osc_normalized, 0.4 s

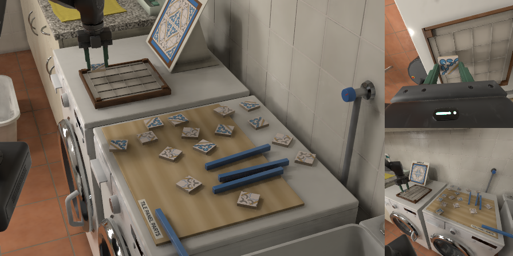R 564 -281 83, -1 0 -100, 23 -97 0, 48. Base. Camera -1186 -588 928, 84 -1 -54, -1 -100 -1

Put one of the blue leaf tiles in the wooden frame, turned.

[0.258, 0.099, -0.012, -0.010, 0.000, 0.161, 0.31, 0.000, 0.000, 0.000]
